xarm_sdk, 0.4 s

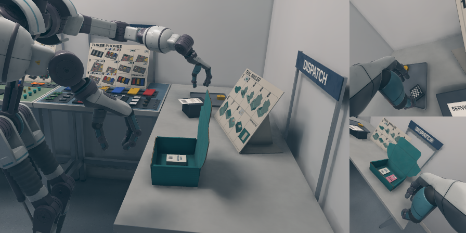R 482 -492 1050, 0 0 -100, 95 32 0, 36, tips 21 30 153, 30 86 154, 6 86 154. L 758 472 979, -1 -1 -100, -82 -58 1, 60, tips 21 -18 153, 30 -98 155, 6 -99 155. Base. Camera 672 -1303 1447, -3 93 -36, 100 5 4
right.set_servo_cartesian([482.4, -492.5, 1049.8, 179.8, 0.0, 108.6])
right.set_gripper_position(255)
right.move_thumb(21.3, 29.9, 153.3)
right.move_index(30.0, 85.8, 154.3)
right.move_middle(5.6, 86.3, 154.3)
left.set_servo_cartesian([757.7, 472.3, 978.9, 179.3, -0.2, -54.7])
left.set_gripper_position(431)
left.move_thumb(21.3, -17.8, 153.4)
left.move_index(29.7, -98.2, 154.9)
left.move_middle(5.5, -98.9, 154.8)
base.move(0.0, 0.0, 0.0)

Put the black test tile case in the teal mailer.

right.set_servo_cartesian([483.0, -492.6, 1049.7, 179.8, 0.0, 108.6])
right.set_gripper_position(257)
right.move_thumb(21.7, 29.8, 153.3)
right.move_middle(5.7, 86.8, 154.3)
left.set_servo_cartesian([767.2, 491.2, 935.7, 180.2, -0.1, -47.9])
left.set_gripper_position(430)
left.move_thumb(21.5, -18.1, 153.4)
left.move_index(29.7, -98.9, 154.9)
left.move_middle(5.5, -99.0, 154.8)
